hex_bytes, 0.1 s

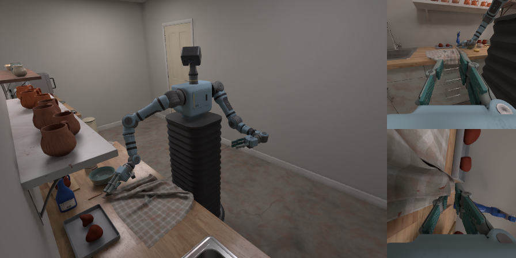R -492 734 911, -43 34 -84, -15 -94 -30, 15. L 250 618 1179, -89 0 -45, -45 0 89, 36. Camera 1678, -2 39 92, 100 4 0

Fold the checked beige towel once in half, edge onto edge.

80280B7FC800800800E02800800800800800800B38
